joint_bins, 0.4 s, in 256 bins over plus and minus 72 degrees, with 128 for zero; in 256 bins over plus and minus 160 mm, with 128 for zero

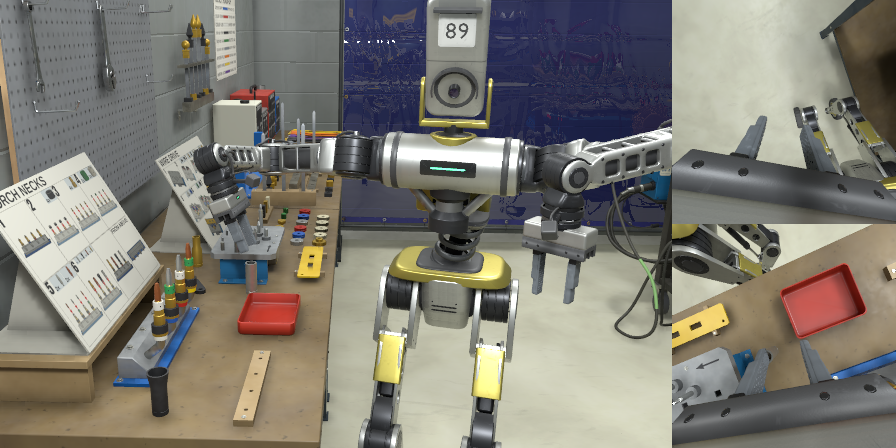R joints 108 124 -98 121 -73 103 -94, 183 -437 140, -3 38 -93, 100 9 1, 45. L joints 127 54 -121 119 -72 80 30, 375 223 183, 0 0 -100, -46 -89 0, 47. Torso joints 377. Base. Camera 1493 156 618, -92 -27 -29, -28 96 1

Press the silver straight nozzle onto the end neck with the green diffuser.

108 132 127 124 129 120 96 103 128 128 128 128 128 128 128 110 128 128 128 128
